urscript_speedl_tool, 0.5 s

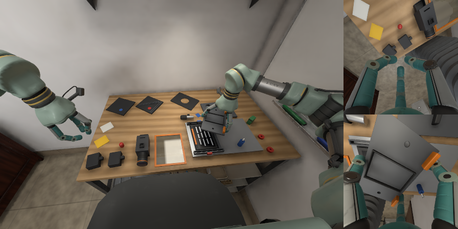R 247 475 424, 0 100 0, 94 0 -33, 131, tips 0 -87 144, 57 34 148, -58 34 149. L -320 367 266, 18 98 2, 98 -18 10, 20, tips 0 18 147, 16 -9 147, -15 -9 147. Base. Head -6 46. Camera 1365, 0 72 69, 100 0 0

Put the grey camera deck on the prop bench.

speedl(in_tool([-0.029, -0.116, 0.004, -0.01, 0.01, 0.57]), a=5) # right
rq_move(47) # right
set_thumb([0.000, 0.002, 0.002]) # right
set_index([0.000, 0.000, 0.000]) # right
set_middle([0.000, 0.000, 0.000]) # right
speedl(in_tool([0.000, 0.000, 0.000, 0.00, 0.00, 0.00]), a=5) # left
rq_move(220) # left
set_thumb([0.000, 0.000, 0.000]) # left
set_index([0.000, 0.000, 0.000]) # left
set_middle([0.000, 0.000, 0.000]) # left
set_base([0.000, 0.000, 0.000])
set_head([0.00, 0.00])
